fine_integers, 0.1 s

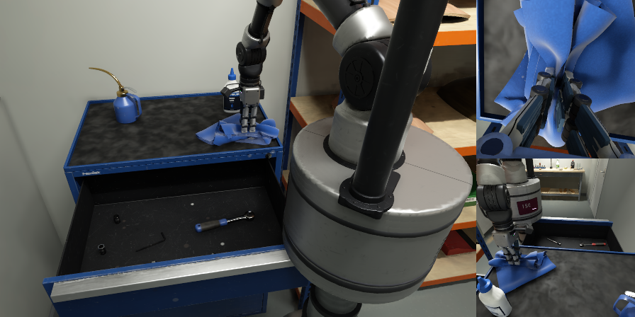R 466 -245 224, 2 -1 -100, 71 -71 2, 10. Camera -89 638 824, 46 -68 -58, -83 -56 1
46631,-24480,22425,28841,11989,245,1006

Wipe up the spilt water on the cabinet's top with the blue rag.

44266,-21741,21925,28959,12044,8,541
